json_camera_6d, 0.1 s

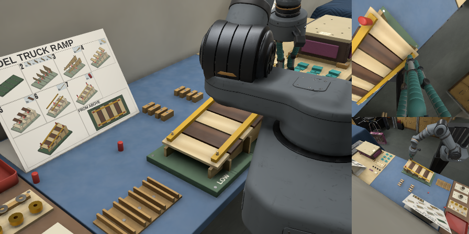R 320 -122 1054, 13 77 62, 64 -55 55, 14. Base. Camera 572, 0 -87 -50
{"arm": {"position": [0.320, -0.122, 1.054], "rotation": [-0.761, -0.323, 0.562, 0.636, -0.546, 0.546], "gripper": 0.014}, "base": [0.000, 0.000, 0.000]}

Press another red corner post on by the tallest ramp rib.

{"arm": {"position": [0.320, -0.119, 1.056], "rotation": [-0.761, -0.324, 0.563, 0.636, -0.545, 0.546], "gripper": 0.000}, "base": [0.000, 0.000, 0.000]}
